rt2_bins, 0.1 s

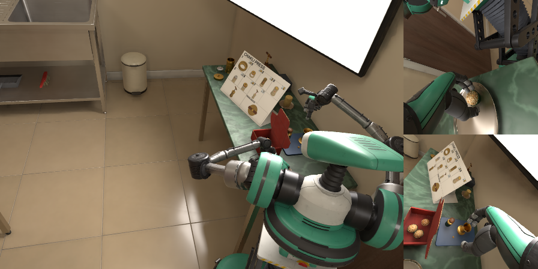R 596 79 1052, 0 0 -100, 99 12 0, 45, tips 15 17 125, 24 77 125, 7 77 126, -10 40 66, -21 39 59. L 367 116 787, 21 -19 -96, 49 87 -7, 38, tips 15 -20 125, 24 -74 125, 6 -73 126, -10 -40 66, -21 -39 60. Base. Camera -661 261 1920, 70 19 -68, 34 -94 10

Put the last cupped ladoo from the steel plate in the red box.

0 128 128 128 128 128 128 135 128 128 128 128 128 128 128 128 128 128 128 128 128 128 128 128 128 128 128 128 128 176 128 127 128 128 129 128 128 130 128 128 128 128 128 128 128 128 128 128
